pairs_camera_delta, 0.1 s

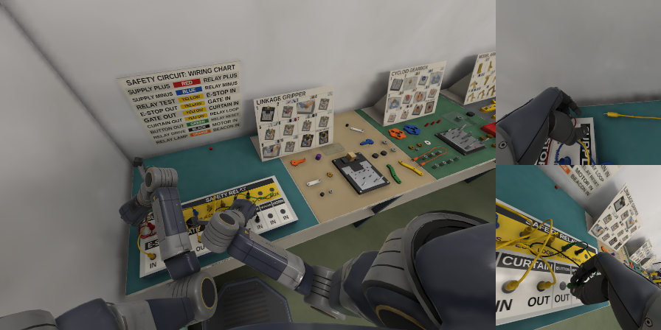R -15 194 631, 20 64 74, 18 -77 61, 3, tips 15 37 125, 24 54 125, 6 56 126, -10 43 56, -22 42 50. L -382 165 640, -22 38 90, 77 -50 40, 12, tips 15 -27 125, 15 -66 126, 6 -43 74, -10 -41 66, -21 -39 60. Base. Head -11 52. Camera 708, 0 -62 -78

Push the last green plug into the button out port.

R: position x=-2 y=+2 z=+2 grip=-3 thumb thumb_x=+1 thumb_y=+18 thumb_z=-6 index index_x=-2 index_y=-8 index_z=-3 middle middle_x=-1 middle_y=-11 middle_z=-5 ring ring_x=+0 ring_y=+0 ring_z=+1 little little_x=+0 little_y=+0 little_z=+0 | L: position x=+0 y=+0 z=+0 rotation rx=+0.0 ry=+0.1 rz=+0.1 grip=+1 thumb thumb_x=+0 thumb_y=+0 thumb_z=+0 index index_x=+0 index_y=+0 index_z=+0 middle middle_x=+0 middle_y=+0 middle_z=+0 ring ring_x=+0 ring_y=+0 ring_z=+0 little little_x=+0 little_y=+0 little_z=+0 | base forward=+0 left=+0 turn_left=+0.0 | head pan=+0.1 tilt=+0.0
